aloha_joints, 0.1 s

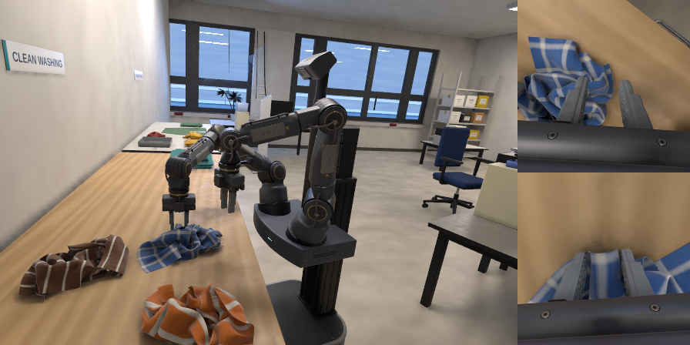R joints -14 61 32 63 -45 79 -32, 545 44 822, 0 0 -100, -99 14 0, 36. L joints -39 14 -27 100 -14 73 33, 410 177 941, 0 0 -100, -26 97 0, 33. Torso joints 378. Base. Camera 692 1012 1318, -40 -87 -28, -91 40 7
[-0.681, 0.238, -0.463, 1.738, -0.246, 1.275, 0.571, 0.30, -0.243, 1.062, 0.555, 1.103, -0.789, 1.371, -0.552, 0.33, 0.378, 0.000, 0.000, 0.000]

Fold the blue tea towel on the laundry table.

[-0.681, 0.238, -0.463, 1.737, -0.246, 1.275, 0.571, 0.30, -0.243, 1.062, 0.555, 1.103, -0.789, 1.371, -0.552, 0.33, 0.378, 0.000, 0.000, 0.000]
